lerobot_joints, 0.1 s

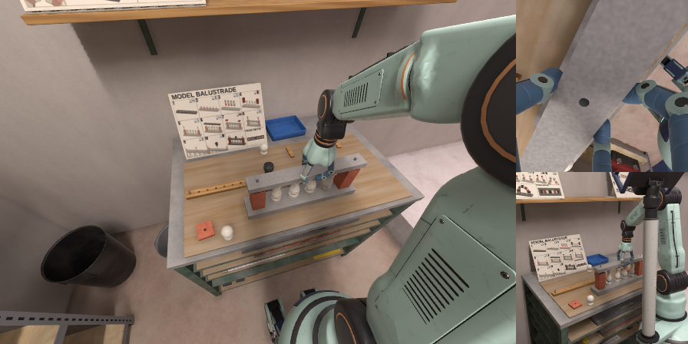R joints 12 2 117 3 52 164, 375 -73 178, 2 1 -100, -100 -4 -2, 51, tips 0 -47 147, 19 15 145, -26 15 145. Torso joints 280. Base. Head -14 50. Camera 48 191 646, 62 -16 -77, -24 -97 0
{"j1.pos": 11.8, "j2.pos": 2.4, "j3.pos": 117.4, "j4.pos": 3.3, "j5.pos": 51.6, "j6.pos": 164.1, "grip.pos": 36, "thumb_x.pos": 0.0, "thumb_y.pos": -46.5, "thumb_z.pos": 146.5, "index_x.pos": 18.7, "index_y.pos": 15.0, "index_z.pos": 144.7, "middle_x.pos": -25.8, "middle_y.pos": 14.7, "middle_z.pos": 145.3, "t1.pos": 280.0, "forward.pos": 0.0, "left.pos": 0.0, "turn_left.pos": 0.0, "pan.pos": -14.0, "tilt.pos": 49.9}

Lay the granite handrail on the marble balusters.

{"j1.pos": 11.7, "j2.pos": 2.3, "j3.pos": 117.3, "j4.pos": 3.5, "j5.pos": 51.4, "j6.pos": 164.1, "grip.pos": 25, "thumb_x.pos": 0.0, "thumb_y.pos": -13.5, "thumb_z.pos": 135.8, "index_x.pos": 15.5, "index_y.pos": -6.1, "index_z.pos": 137.7, "middle_x.pos": -21.6, "middle_y.pos": -3.5, "middle_z.pos": 139.9, "t1.pos": 280.2, "forward.pos": 0.2, "left.pos": -0.1, "turn_left.pos": 0.0, "pan.pos": -14.0, "tilt.pos": 50.0}
